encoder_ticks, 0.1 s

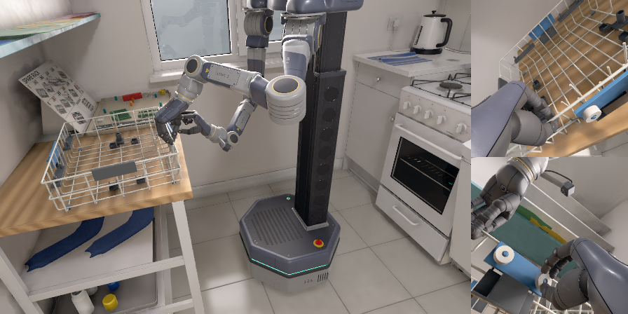R joints -38 10 -13 56 -141 -75 137, 498 56 910, 100 7 0, 0 0 100, 12, tips 13 35 123, 24 62 125, 6 63 125, -10 43 56, -22 42 51. L joints 54 70 -89 107 40 -75 58, 514 198 928, 0 0 -100, -100 -6 0, 0, tips 16 -44 123, 20 -51 126, 5 -48 124, -13 -50 121, -27 -50 109. Torso joints 579. Base. Camera 496 1066 1328, -18 -85 -50, -97 24 -6
1612,2167,1899,2685,448,1198,3602,12,13,35,123,24,62,125,6,63,125,-10,43,56,-22,42,51,2666,2843,1030,3268,2501,1191,2703,0,16,-44,123,20,-51,126,5,-48,124,-13,-50,121,-27,-50,109,579,0,0,2048

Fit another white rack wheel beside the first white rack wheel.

1614,2168,1899,2683,446,1198,3605,0,16,45,120,22,55,123,6,54,122,-10,43,56,-21,42,51,2666,2845,1033,3275,2503,1184,2707,0,16,-63,115,19,-34,118,5,-43,121,-12,-47,120,-26,-47,108,580,0,0,2048
